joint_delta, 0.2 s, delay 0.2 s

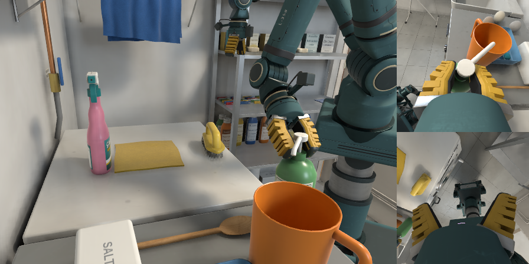R joints -29 34 2 94 -20 64 41, 511 31 294, 0 0 -100, 0 -100 0, 87. L joints 26 16 -21 136 -88 63 163, 190 542 173, -52 63 -57, 77 64 1, 24. Torso joints 155. Camera 154 1051 375, 41 -84 -35, -89 -45 4

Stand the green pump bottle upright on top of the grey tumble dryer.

L501501500498501499498540
